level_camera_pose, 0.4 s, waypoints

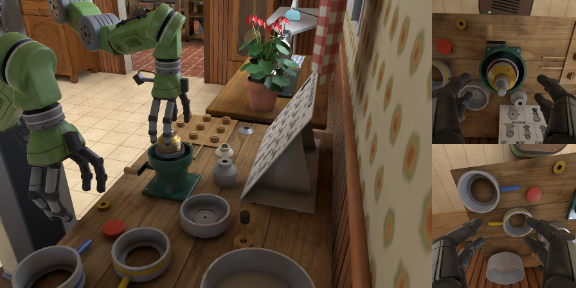R -254 401 514, 16 98 -6, 37 0 93, 72, tips 18 -44 147, 18 44 147, -18 44 147, -18 -44 147. L -113 398 806, -1 100 1, 29 0 96, 112, tips 18 63 147, 18 -65 147, -18 -65 147, -18 64 147. Base. Camera 574, 0 48 88, 100 -1 0
R437600378516598494537500593072t500500500i500500500m500500500r500500500 L472599452499600501529500596112t500500500i500500500m500500500r500500500 B500500500

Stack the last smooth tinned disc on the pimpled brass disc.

L491600461499600501529499596088t500491499i500518499m500517499r500482500
